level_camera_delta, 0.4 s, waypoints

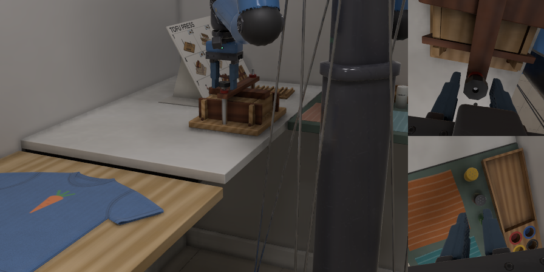R 477 267 1816, -3 96 29, 53 -23 81, 22. L 53 364 1560, 0 100 0, 90 0 -44, 46. Base. Camera 506, 0 32 95, 100 1 0

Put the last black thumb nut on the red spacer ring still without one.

R391556515489450497536 L500456500500500500500 B500500500
